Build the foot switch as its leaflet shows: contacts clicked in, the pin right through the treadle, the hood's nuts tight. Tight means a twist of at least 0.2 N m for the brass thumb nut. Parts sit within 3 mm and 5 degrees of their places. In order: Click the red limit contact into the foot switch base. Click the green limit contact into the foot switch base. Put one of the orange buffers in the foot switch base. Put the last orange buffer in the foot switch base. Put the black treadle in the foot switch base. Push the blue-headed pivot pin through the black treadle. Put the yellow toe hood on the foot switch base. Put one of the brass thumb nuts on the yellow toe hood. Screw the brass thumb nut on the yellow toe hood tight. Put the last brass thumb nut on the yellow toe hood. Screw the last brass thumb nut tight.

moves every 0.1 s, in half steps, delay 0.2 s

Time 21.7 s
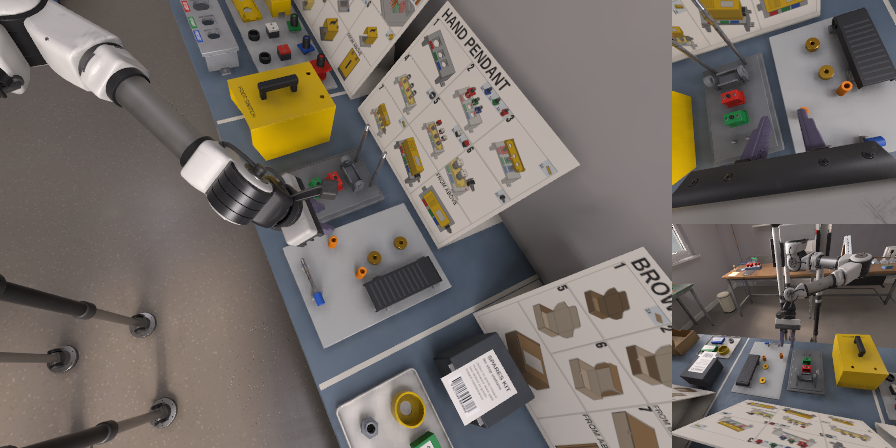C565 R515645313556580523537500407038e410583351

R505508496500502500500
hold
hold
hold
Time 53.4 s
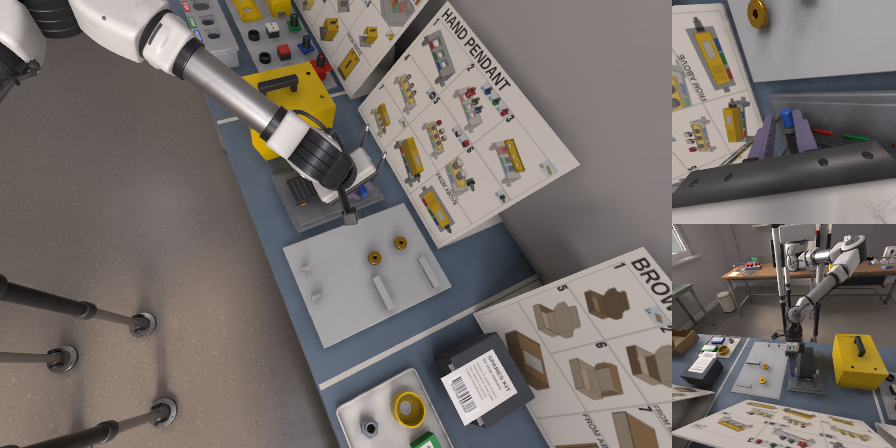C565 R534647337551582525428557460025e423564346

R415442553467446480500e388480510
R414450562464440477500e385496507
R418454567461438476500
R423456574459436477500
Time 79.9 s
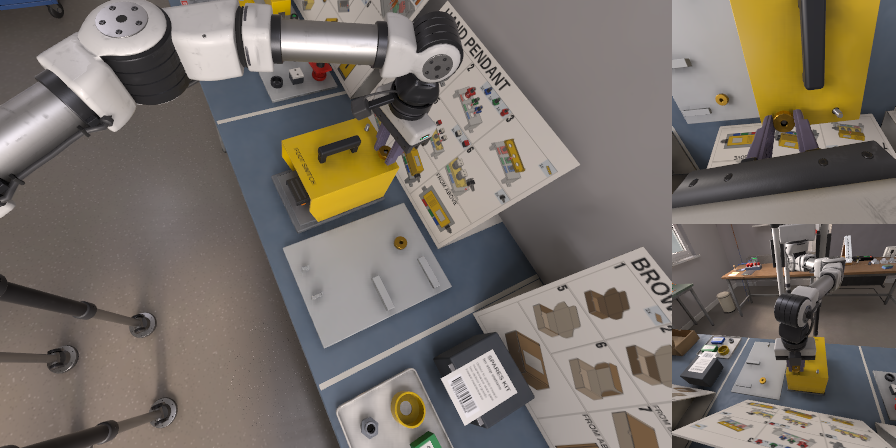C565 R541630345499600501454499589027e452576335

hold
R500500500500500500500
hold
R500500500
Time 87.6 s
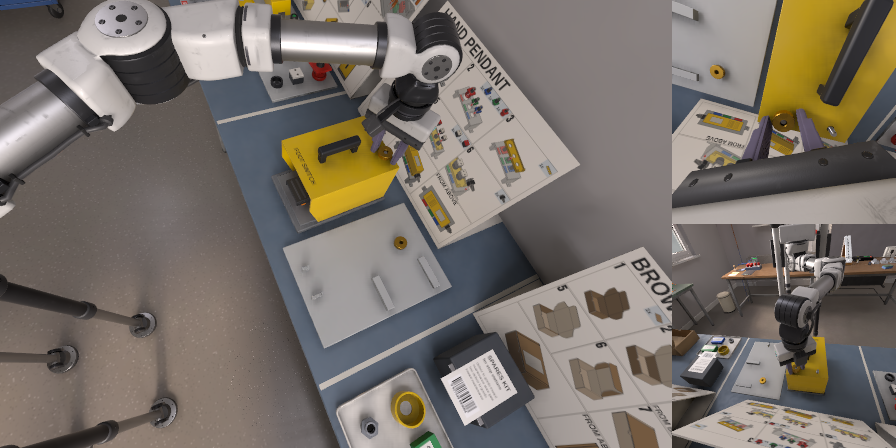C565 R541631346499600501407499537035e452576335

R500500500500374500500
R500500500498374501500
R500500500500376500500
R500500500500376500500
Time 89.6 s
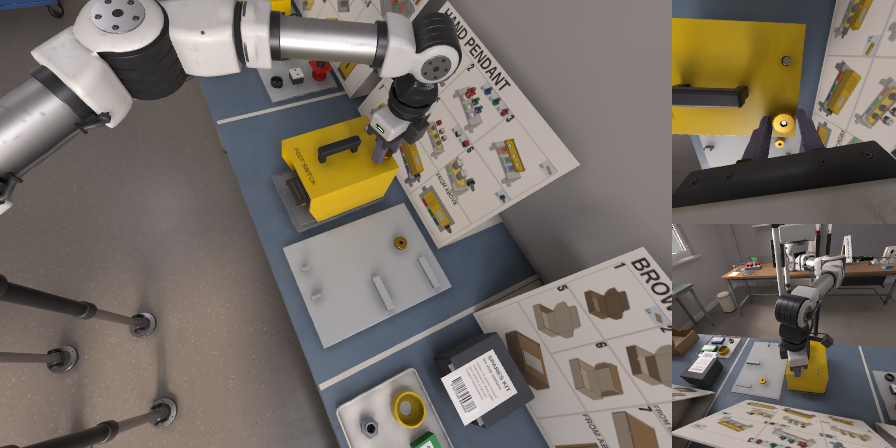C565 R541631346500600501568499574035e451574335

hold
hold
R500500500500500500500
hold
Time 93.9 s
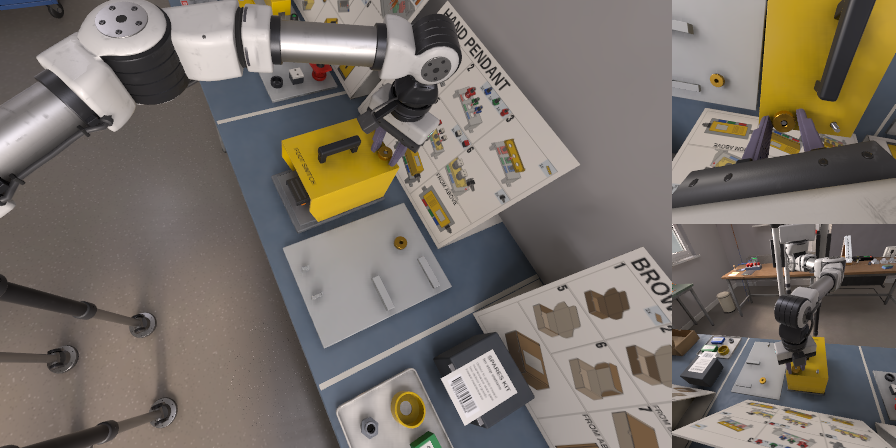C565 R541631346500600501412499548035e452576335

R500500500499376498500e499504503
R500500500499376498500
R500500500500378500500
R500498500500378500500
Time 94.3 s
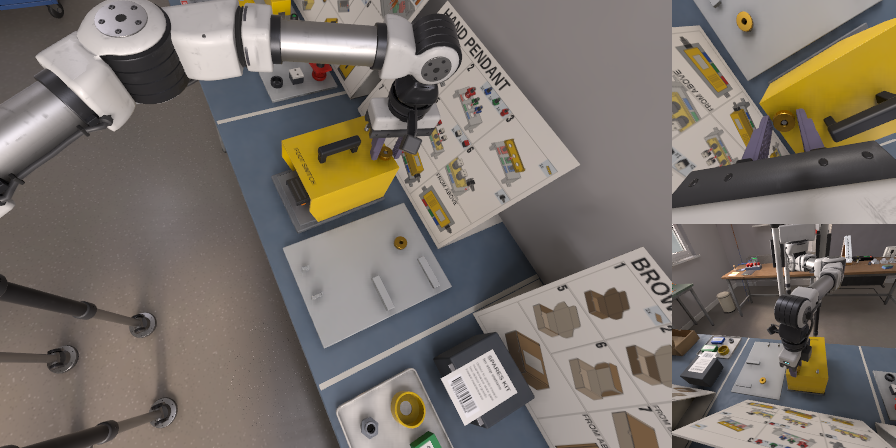C565 R541631346500600501407500463035e451576335

R500500500499378498500
R498500501499378498500
R500500500498376501500
R500500500498376501500
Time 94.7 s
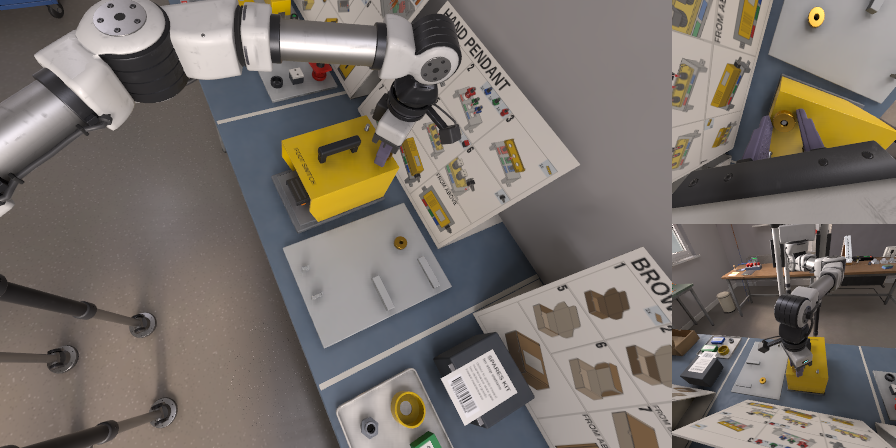C565 R541631346500600501469501405035e451575335

R500500500500378500500
R500500500500378500500e498504501
R500500500500378500500
R500502500500378500500
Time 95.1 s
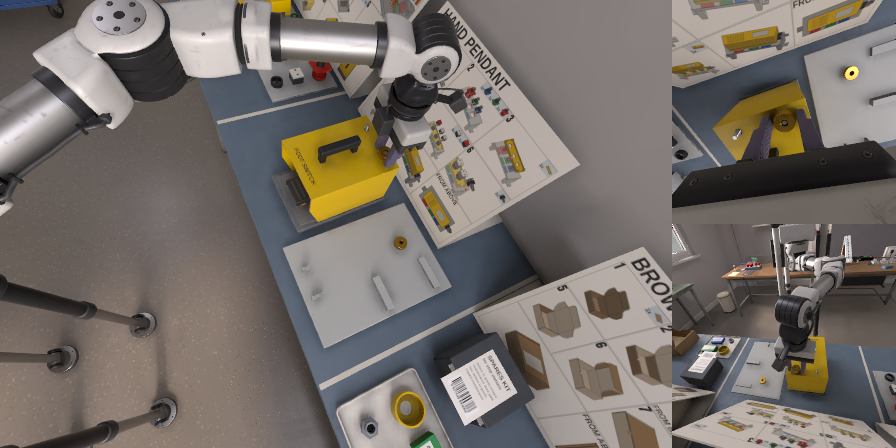C565 R541631346500600501553501415035e451575335

R500500500500378500500
R500500500500376500500
R500500500500376500500
R500500500500378500500
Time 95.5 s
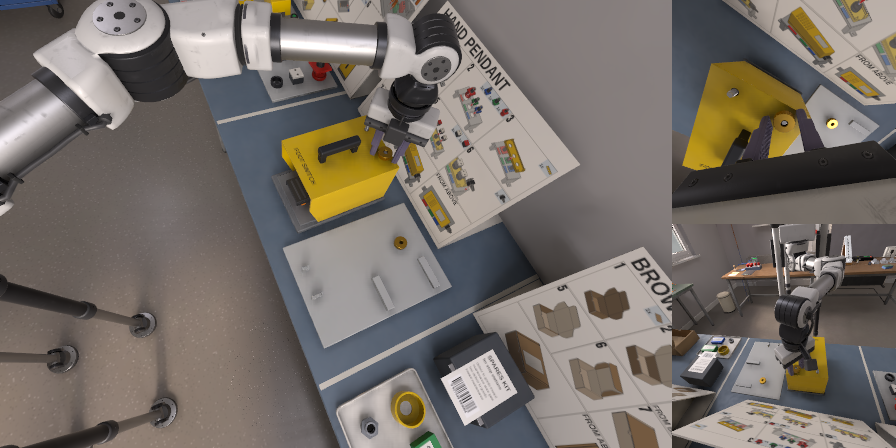C565 R541631346500600501597501476035e451575335

R500500500500378500500
R500498500500382500465
R500500500500414500500
R500500500500450500500
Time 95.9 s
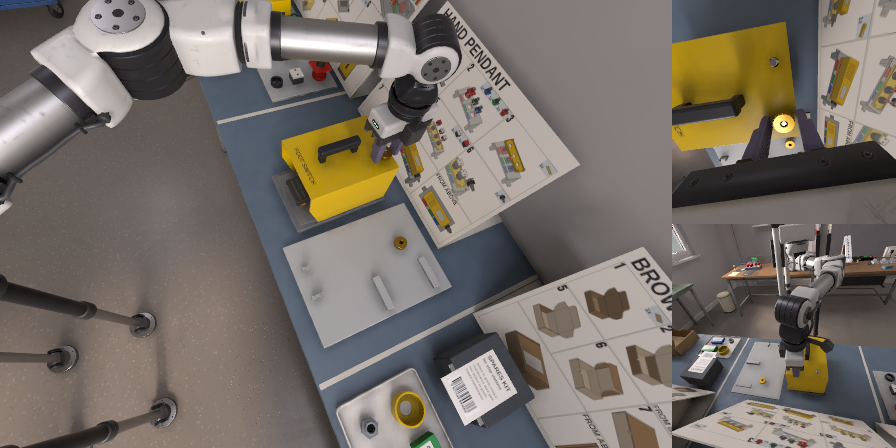C565 R541631346500600501574500568035e451574335

R500500500500478500500
hold
hold
hold
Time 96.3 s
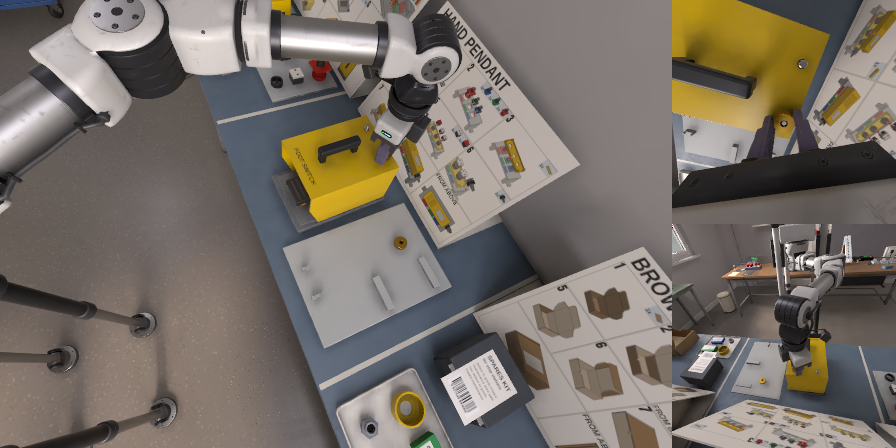C565 R541631346499600501556499583027e451573335

hold
R500500500500546500500
R500500500500594500500
R500500500500616500500
R500500500500616500500
R500500500500616500500
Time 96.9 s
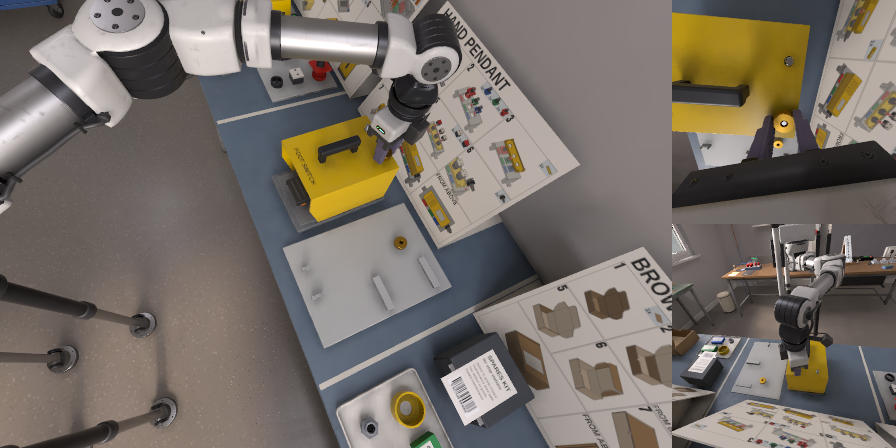C565 R541631346500600501585500552027e451574335

R500500500500618500500
R500500500500618500500
R500500500500618500500
R500500500500616500500
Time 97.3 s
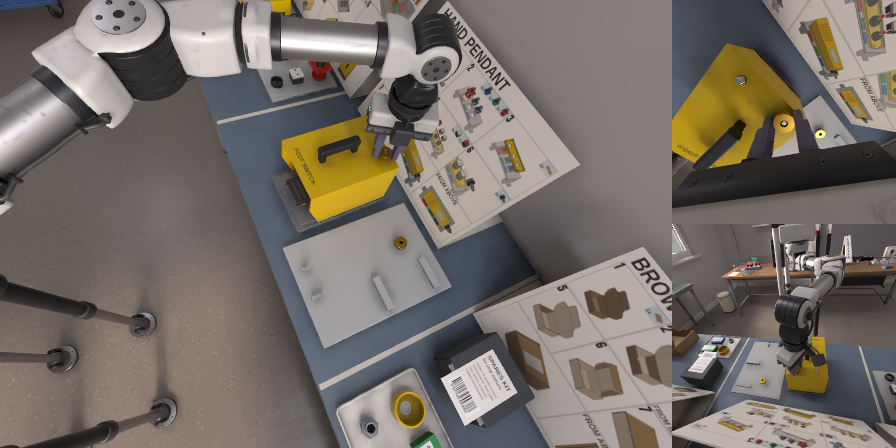C565 R542631346500600501596501472027e452575335

R500500500500616500500
R500500500500618500500
R498500501502618499500
R498500501502618499500
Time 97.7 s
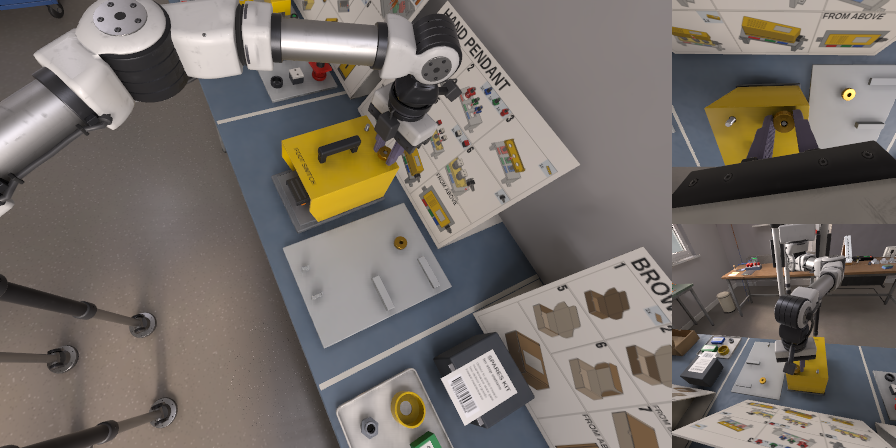C565 R542631346500600501553501415027e452575335

R498500501500616500500
R498500501501616502500
R498500501501618502500
R498500501502618499500
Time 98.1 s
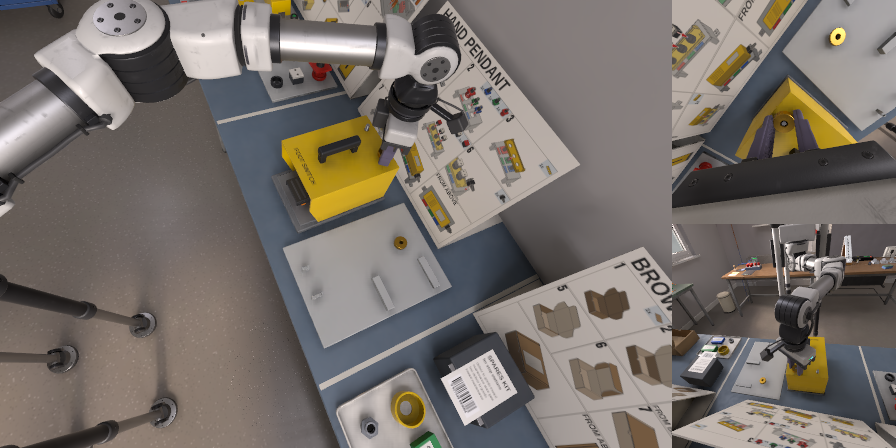C565 R542631345500600501462501408027e451576335

R499500503502616499500
R499500503502608499500
R499500503502596499500
R499500503503584501500
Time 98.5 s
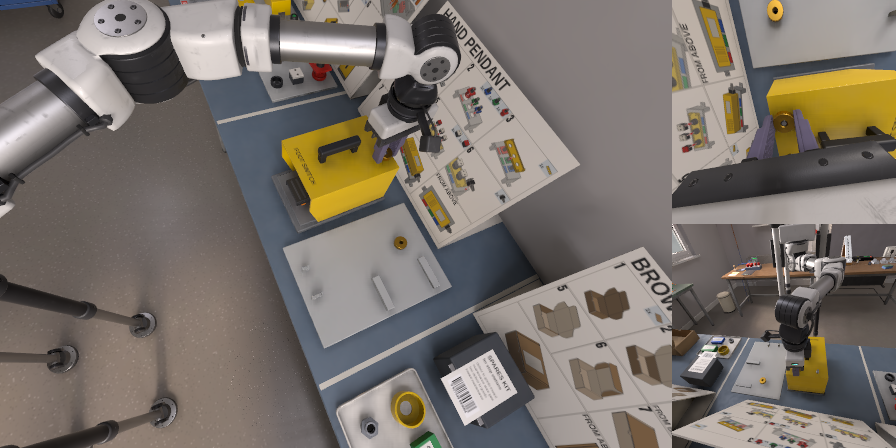C565 R542631345500600500406500466027e451576335

R501500502503574501500
R500500500500562500500
R500500500500550500500
R500500500500532500500
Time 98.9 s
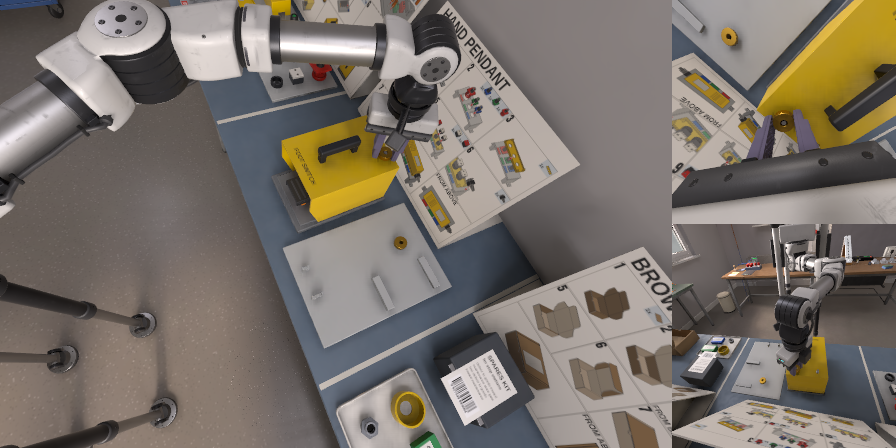C565 R541631346500600501402500521027e451576335

hold
hold
hold
R499500498500502500510
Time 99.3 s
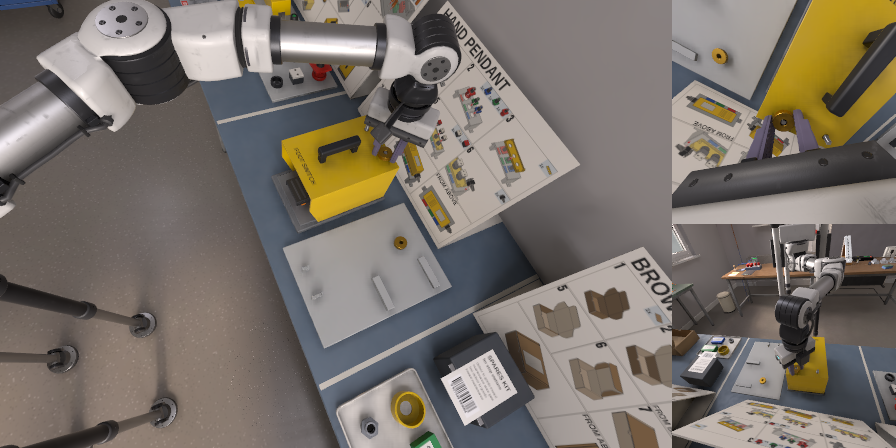C565 R542631346500600501408500538027e452576335

R499500498500502500508
hold
hold
hold
hold
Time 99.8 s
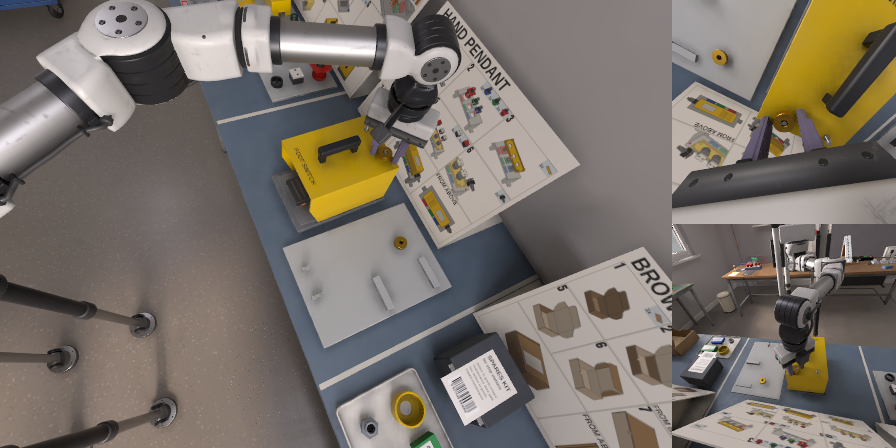C565 R541631345500600501408500539035e451576335

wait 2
R500480500
R500462496500492500500
R513462472500458500500
R525480446500420500511
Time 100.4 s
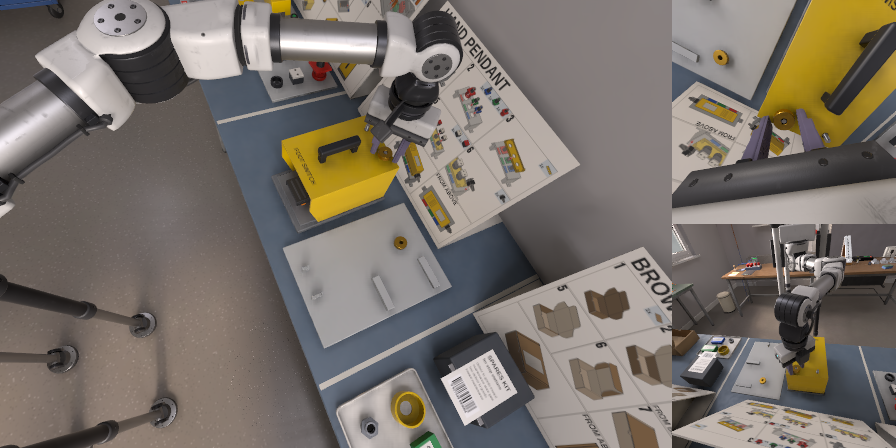C565 R542629346500600501408500539035e451576335

R532502432500396500500
R531520435500388500500
R529530440497386499500e523520483
R526532445497386499500
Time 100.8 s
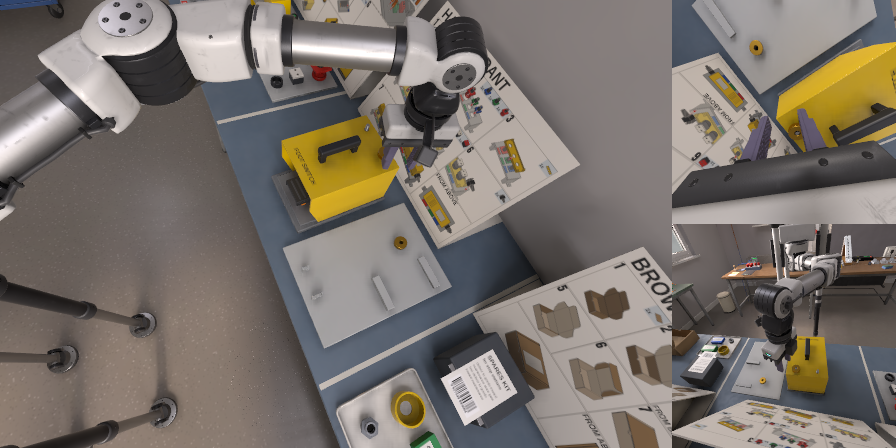C565 R547627333500600501404500472046e457573330

R525534446499386498500
R523536449500386500500
R522540451500386500500
R523546453497386499500
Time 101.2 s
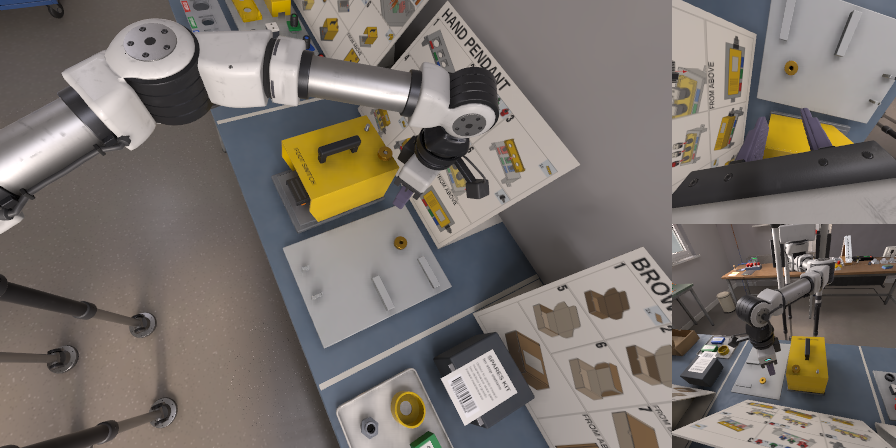C565 R552633323500600501446501416046e460576328

R520556456497388499500
R518562463499392498500
R512558476500414500500
R505548485500440500500
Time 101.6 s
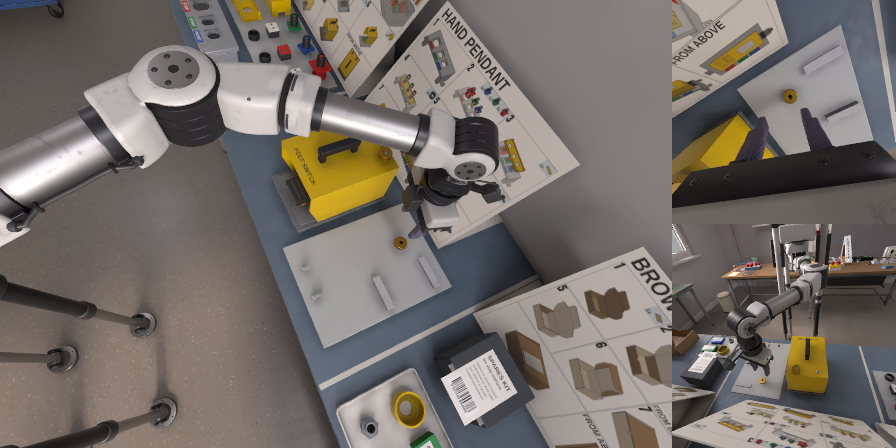C565 R556645313501600501532501405046e466582323

R502528495499468498500
hold
R501500502
hold
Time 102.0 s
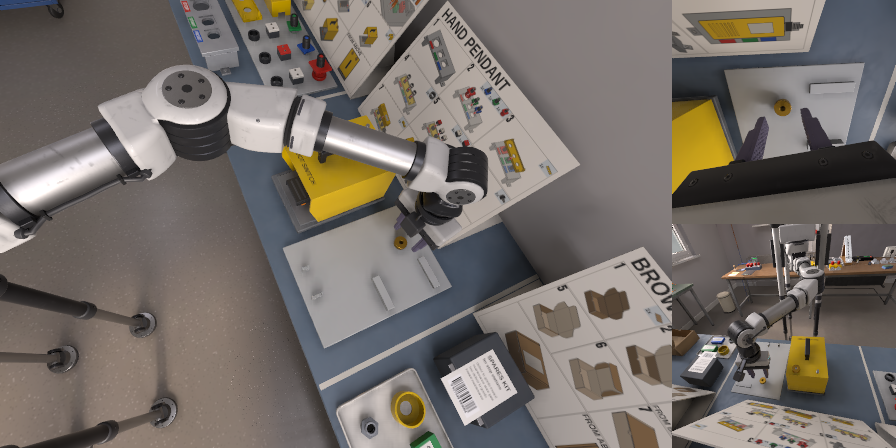C565 R557652311501600501558500418046e467585321

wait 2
R499518503501500502500
R497536503
R499544503501500502500
R501538502
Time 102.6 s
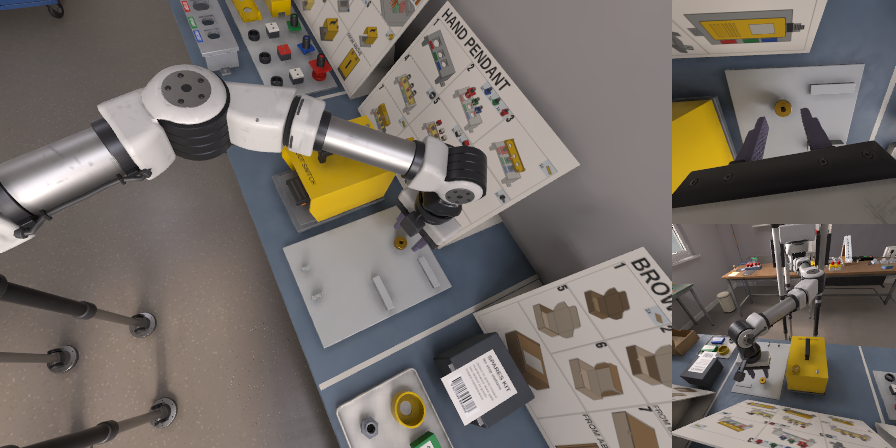C565 R557652311501600501557500418046e467585321

R500532500
R499524498500500500460
R500512500500500500460
R500506500500500500460
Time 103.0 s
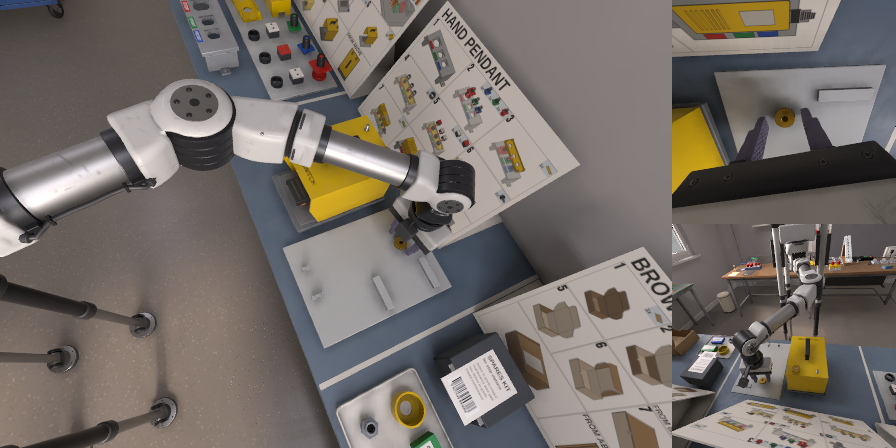C565 R557661312500600501557501418046e467590320

hold
R500500500502500499468
R500500500
R500500500500500500500
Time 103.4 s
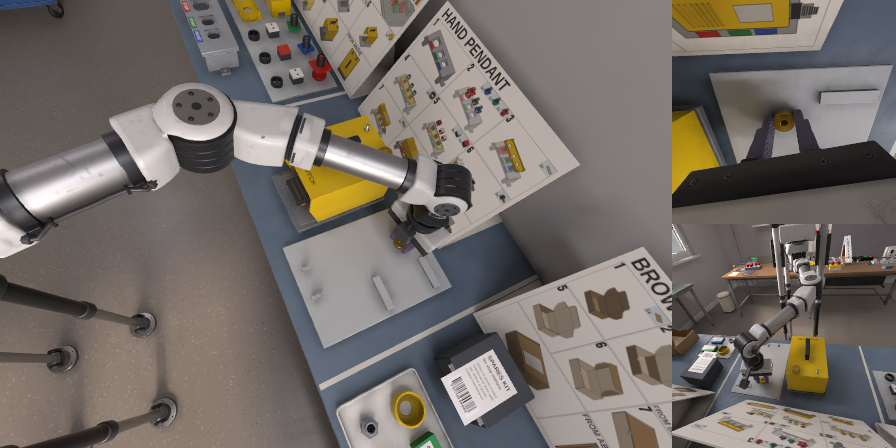C565 R557662312500600501557501418027e467590320

hold
hold
R500484500
R500462500500494500500
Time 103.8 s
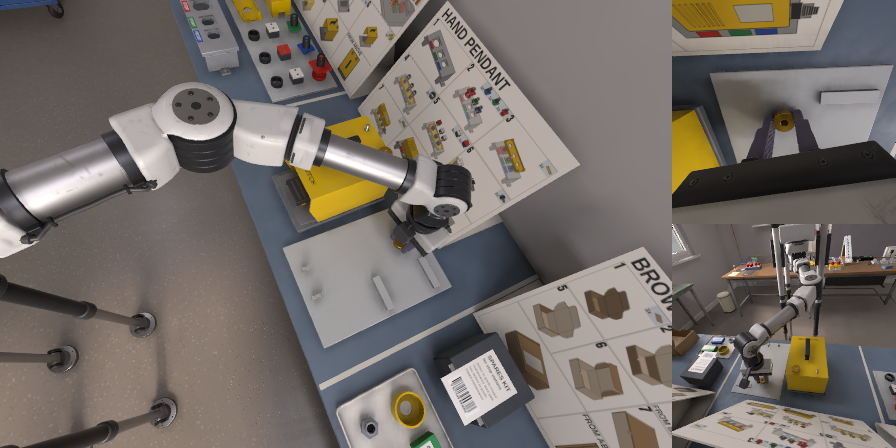C565 R557662312500600502557501418027e467590320

R496432508500476500500
R491414516500454500500
R484406532500436500500e480460520
R479408542499426498500
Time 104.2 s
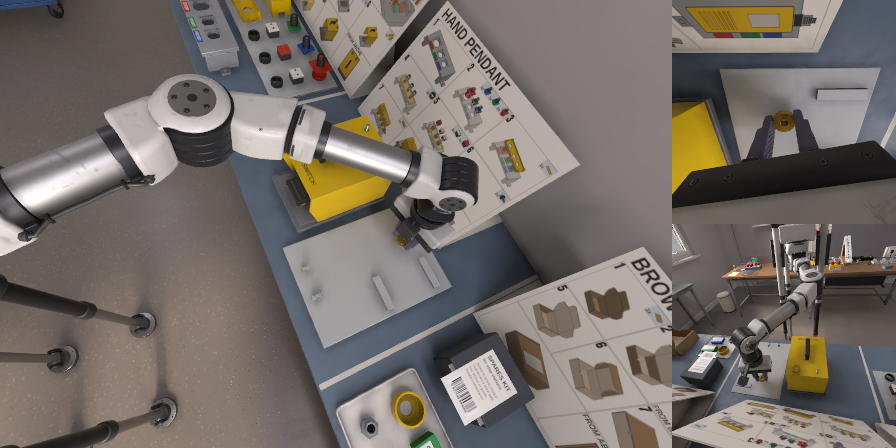C565 R556653312500600502566501425027e466584322

R475414552497418499500
R471420558498414501500
R467424566498410501500
R467430570500406500500
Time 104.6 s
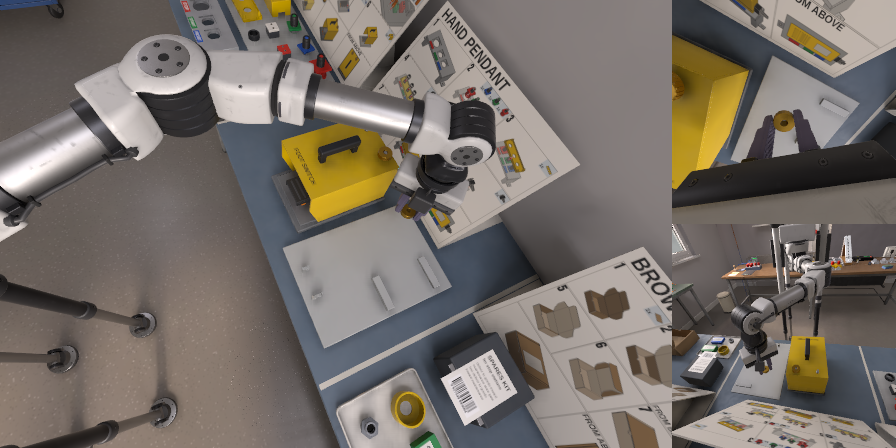C565 R552634322501600501596500471027e460576328

R463440578500406500500
R460450581498408501500
R458466586497410499500
R456484589500416500500
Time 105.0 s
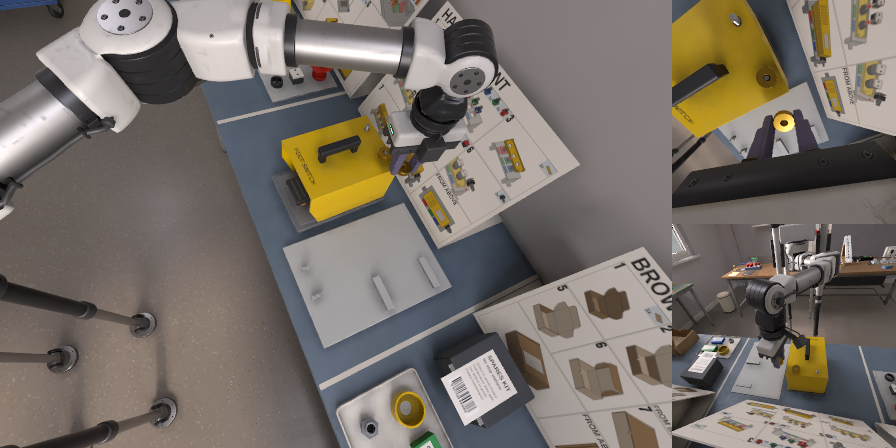C565 R545620337500600501593499536027e453569332

R457502591500424500500
R461516583500434500500
R472528557500454500500
R487530528500472500500
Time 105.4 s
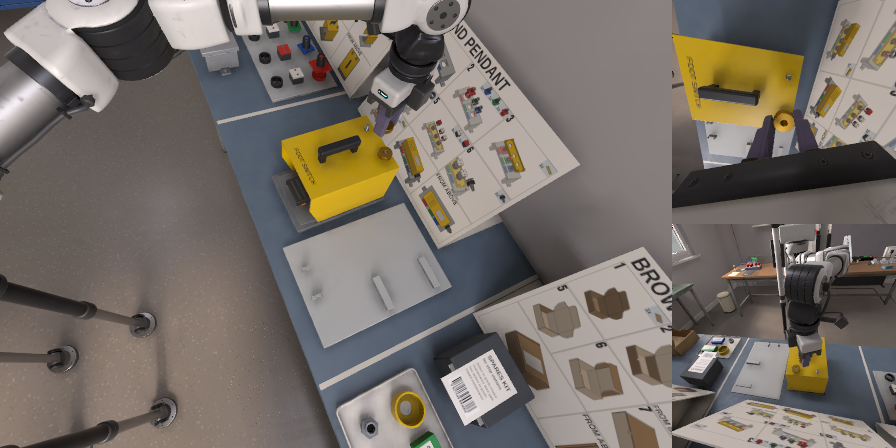C565 R537617353501600501562499578027e448568336

R496522512500486500500
hold
R500502500
hold
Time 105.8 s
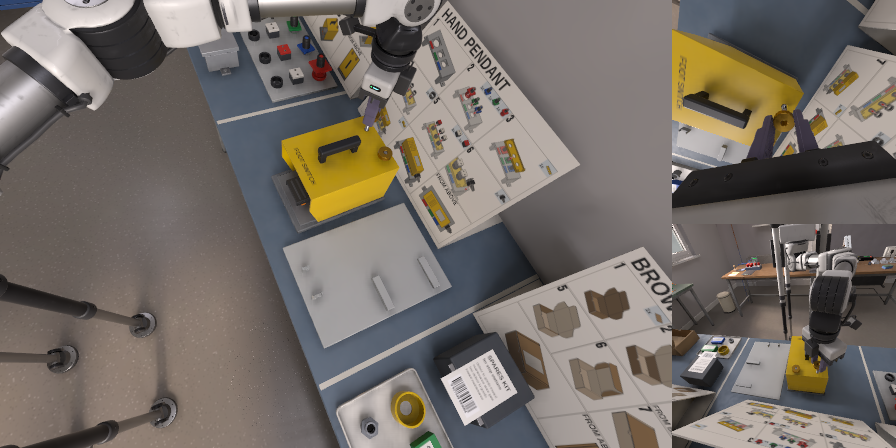C565 R533623362500600501541499591027e446570338

R500502500500500500500
hold
R500500500
hold
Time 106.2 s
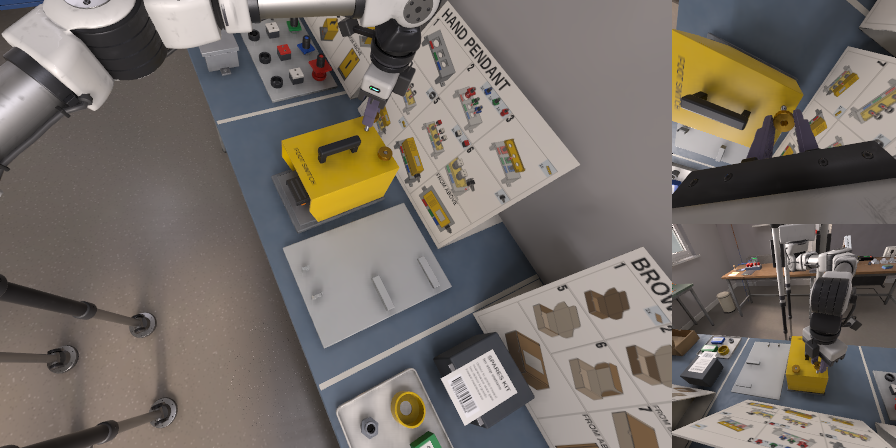C565 R533623362500600501541499591027e446570338

hold
hold
R498506501
R497514499499498503500
R497518499
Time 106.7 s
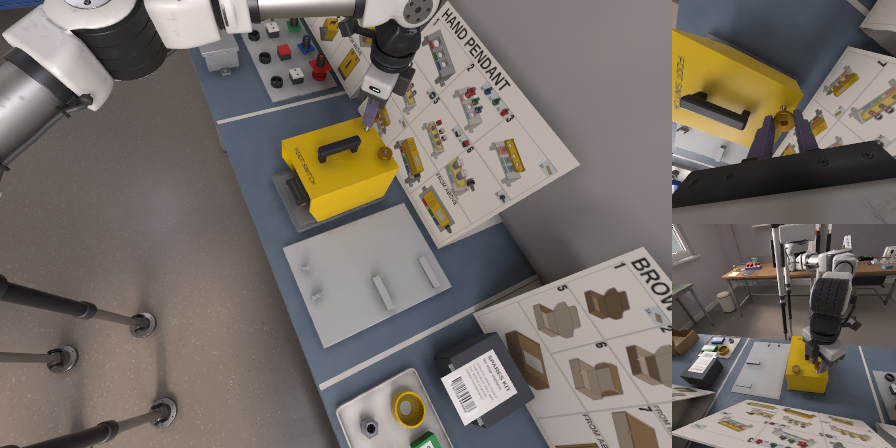C565 R533624362501600501541499591027e445570338

R500518500500500500500
R501516502
R500514500
R500512500
